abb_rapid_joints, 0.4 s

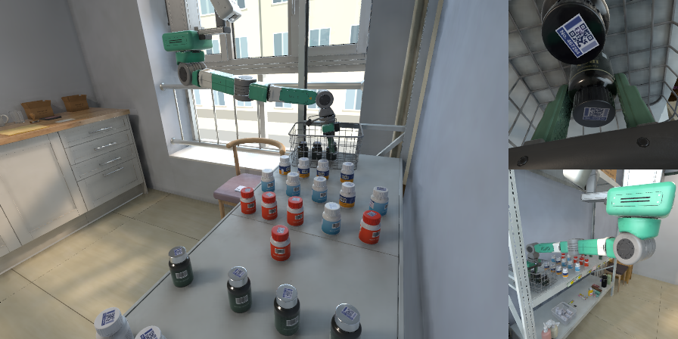R joints 19 79 -88 35 81 -70 8, 726 -3 58, 21 4 -98, -17 99 0, 46. Torso joints 158. Base. Camera 915 -1123 457, -43 81 -40, 89 44 -6
MoveAbsJ [18.5,79.2,-88.5,35.3,80.8,-70.1,7.9], vmax, fine, tool0;
g_MoveTo 46.0;
Set_torso [157.7];
Set_base [0.0,0.0,0.0];

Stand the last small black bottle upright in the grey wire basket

MoveAbsJ [18.4,78.8,-88.4,34.9,80.6,-69.7,7.7], vmax, fine, tool0;
g_MoveTo 42.2;
Set_base [0.0,-0.2,0.0];
